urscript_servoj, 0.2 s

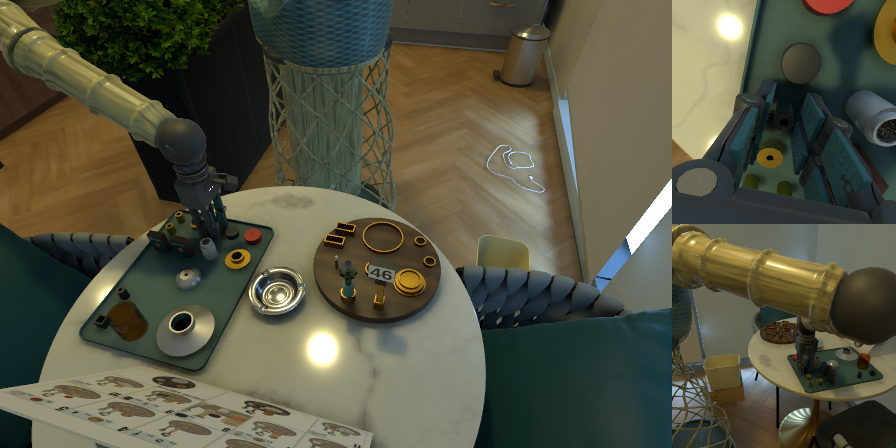R joints 73 77 74 126 66 67 -7, 491 -389 778, 0 0 -100, 88 -48 0, 27. Torso joints 717. Camera 1170 -229 1431, -68 13 -72, 22 98 -3
servoj([1.2771, 1.3514, 1.2934, 2.2029, 1.1597, 1.1674, -0.1290])
rq_move(194)
set_torso([0.717])

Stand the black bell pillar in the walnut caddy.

servoj([1.2777, 1.3526, 1.2935, 2.2047, 1.1604, 1.1681, -0.1289])
rq_move(237)
